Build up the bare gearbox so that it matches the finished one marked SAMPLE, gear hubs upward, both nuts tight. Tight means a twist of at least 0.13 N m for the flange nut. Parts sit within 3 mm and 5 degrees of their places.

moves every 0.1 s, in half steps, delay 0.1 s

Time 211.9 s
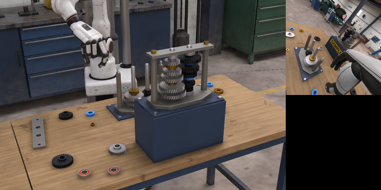C525 R437649660502600499586498449061t521525677i534607678m509608678r486557594l470556584e435576772

R470580492500508503500
R487588497500508503500
R496586499499506501500
R500588500499504501500
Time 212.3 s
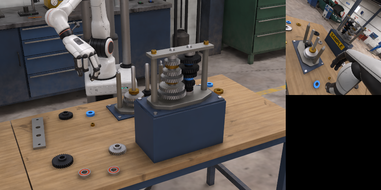C525 R429666657501600501583499444061t521525677i534607678m509608678r486557594l470556584e433576765

R499586501
R501590501499502501500
R501588501
R501580501
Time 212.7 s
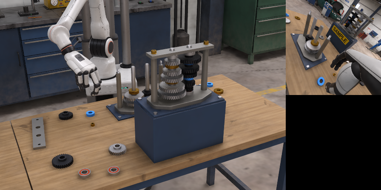C525 R428685657501600501582500442061t521525677i534607678m509608678r486557594l470556584e430576759

R500574503
R502564504
R502552504
R503538503
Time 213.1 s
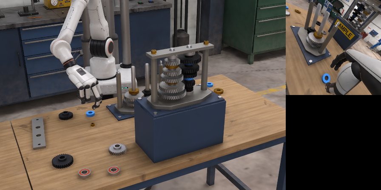C525 R428702657501600501582500442061t521525677i534607678m509608678r486557594l470556584e428578751

R501526501
R499512501
hold
hold
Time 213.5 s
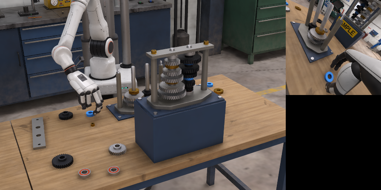C525 R429708657501600501582500442061t521525677i534607678m509608678r486557594l470556584e426578748

hold
R500502503
R500508503499500501500
R500512503
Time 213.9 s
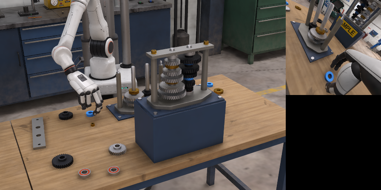C525 R428708658500600500582500442061t521525677i534607678m509608678r486557594l470556584e426578748

R500512503
R499510501
R499508501
R500506500
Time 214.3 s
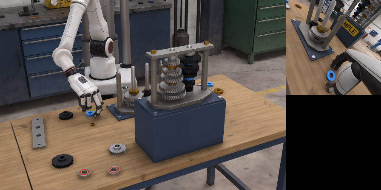C525 R428711658500600500582500442061t521525677i534607678m509608678r486557594l470556584e426579747

R501504501
hold
R499502501
R499502501
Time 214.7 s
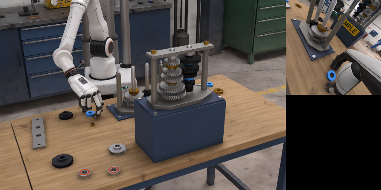C525 R429712658500600500582500442061t521525677i534607678m509608678r486557594l470556584e426579746

R500502500
hold
hold
Rt500501500
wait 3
Rt500506500i500494500m500495500
Rt500511500i500489500m500489500
Rt500512500i500487500m500488500
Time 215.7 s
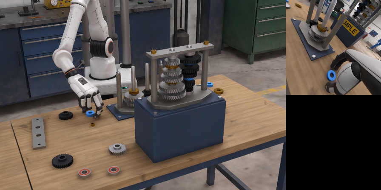C525 R428712658500600500582500442058t521527677i534607678m509606678r486557594l470556584e425579746

Rt500511500i500487500m500488500
Rt500510500i500494500m500495500
Rt500499500m500499500
Rt501512496i499494498m500494497r500501498l501500499
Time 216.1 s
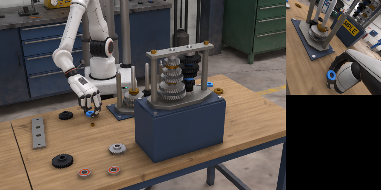C525 R428712658500600500582500442035t521537677i534593679m509594678r486557594l470556584e425579746

Rt502525492i498487496m500487495r500500496l501500496
Rt503536488i497483494m499484493r500500496
Rm499483493r500500496l501501496
Rt504535488i497481494m499482493r500500496l501501496
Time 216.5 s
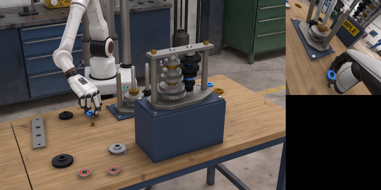C525 R429712658500600500582500442031t521540676i534591678m508593677r486557590l470556581e425579746

R499498501r500500496
R499496501r500501496l500501497
R500492503r500501496l500501497
R500486503
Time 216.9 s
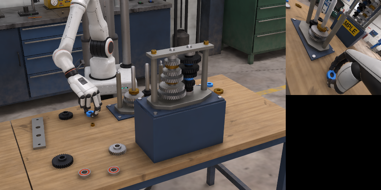C525 R428712658500600500582500442030t521540676i534591678m508592677r486558585l470558576e425579746

R500480500t504533489i497482495m500484494r499501497l500501497
R500472500
R499460501t503531490i497483495m500485494r499502498l499501498
R499446501t503530490r500502498
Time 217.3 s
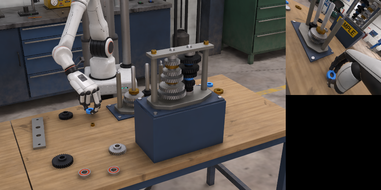C525 R428707658500600500582500442031t521540676i534591678m508592677r486558581l470559573e426578749

R500430500t503529491i497484495m500486495
R500418500t503528491r500502499
R499412501i497485495
R500408503
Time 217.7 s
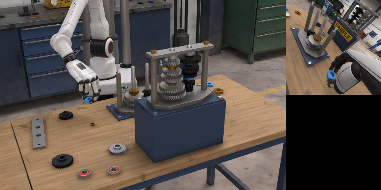C525 R428691658500600499582500442031t521539676i534591678m508592678r486561579l469559572e430576757

R501408501501500499500
R500408500
R499412501
R499410501503498500500
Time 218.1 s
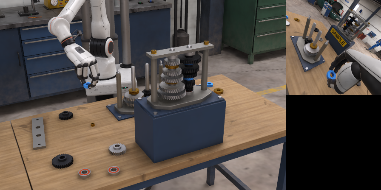C525 R428672658500600499582499442031t521539676i534591678m508592678r486561579l468559572e433576766

R506412502503496500500
R517414505500494500500
R536426513500494500500
R558446522501494499500
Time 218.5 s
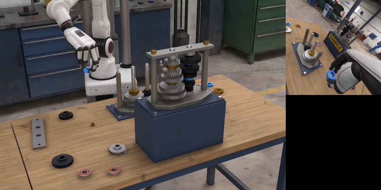C525 R431653659500600499583499445031t521539676i534591678m508592678r486561579l468559572e435576770

R575468527501494499500
R582486527501492499500
R584494529501492499500
R583498530501492499500
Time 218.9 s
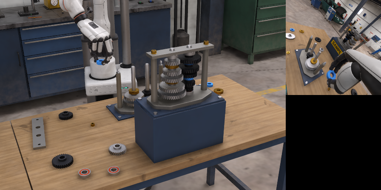C525 R448647665500600500586500449031t521539676i534591678m508592678r486561579l468559572e436576778

R583498530500492497500
R582498527500494497500
R582500527500494497500
R585498530500492497500
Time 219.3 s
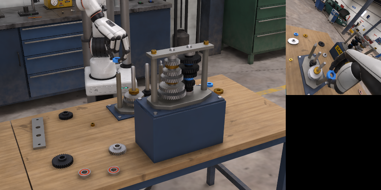C525 R466647671499600500589501454031t521540676i534591678m508592678r486561579l468559572e434577785

R585498530500494497500
R582498527498494496500
R579500525498494496500
R572502524
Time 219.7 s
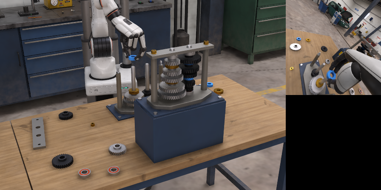C525 R485647677499600500591501458031t521540676i534591678m508592678r486561579l468559572e430578787

R561508522500498497500
R546516517
R533522511
R516524506t502529491i498484495
